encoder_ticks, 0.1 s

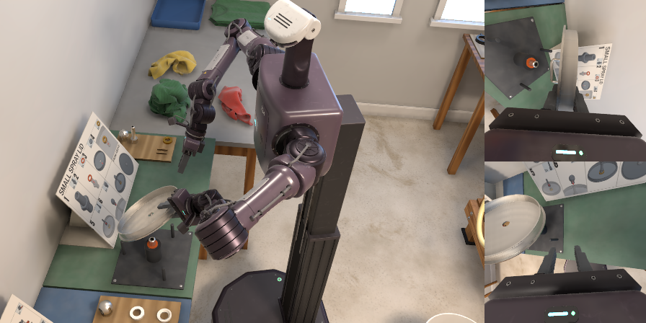R joints 21 78 -54 137 -40 -33 -48, 357 -177 226, 39 30 -87, -11 -93 -36, 36. L joints 95 43 -146 130 22 -45 -4, 423 42 261, 65 -48 -59, 49 -34 80, 25. Torso joints 934. Base. Camera 412 1090 1476, -15 -71 -69, -99 16 5
2283,2939,1437,3604,1590,1675,1498,36,3129,2533,385,3531,2301,1535,2000,25,934,0,0,2048

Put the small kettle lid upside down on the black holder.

2357,2820,1445,3566,1385,1644,1574,36,2976,2575,386,3465,2536,1656,1759,0,933,0,0,2048
